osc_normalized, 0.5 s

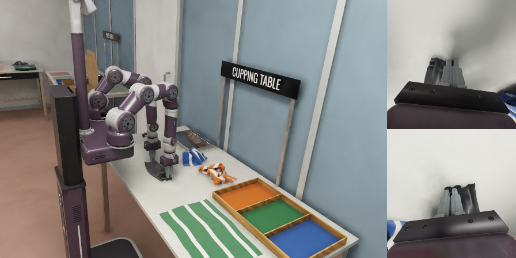R 362 -100 26, 0 0 -100, -100 0 0, 6. L 360 126 25, 0 0 -100, 100 0 0, 3. Base. Camera -333 -1405 885, 51 78 -36, 85 -52 6

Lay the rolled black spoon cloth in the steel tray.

[0.000, 0.000, 0.000, 0.000, 0.000, 0.000, 0.85, 0.000, 0.000, 0.000, 0.000, 0.000, 0.000, 1.00, 0.018, 0.047, 0.000]
